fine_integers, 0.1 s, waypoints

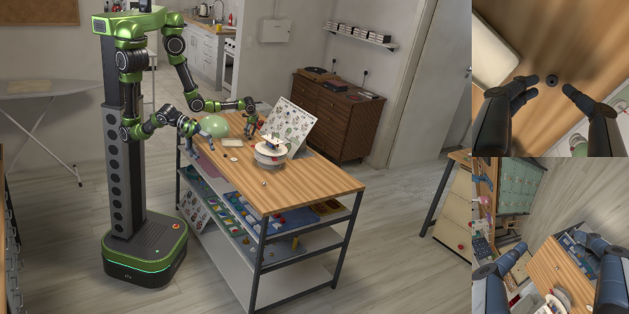R 505 -361 325, 62 -12 -78, -78 -1 -62, 72, tips 0 -45 145, 12 44 147, -12 44 147. L 507 532 44, -3 -7 -100, 38 92 -8, 36, tips 0 27 145, 12 -26 146, -12 -26 147. Base. Camera 1010 -1755 1093, -22 86 -47, 95 29 9
50483,-36083,32519,-18373,19036,-7676,7216,0,-4502,14508,1151,4409,14658,-1152,4439,14678,50701,53220,4379,-6078,-30676,1165,3581,0,2712,14537,1151,-2555,14647,-1151,-2603,14666,0,0,0

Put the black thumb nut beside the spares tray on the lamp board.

50457,-36124,32517,-18408,19003,-7629,7271,0,-4502,14522,1152,4421,14655,-1151,4475,14678,50542,53450,4130,-6076,-30695,1114,3544,0,2639,14562,1152,-2605,14719,-1151,-2595,14671,-19,0,6
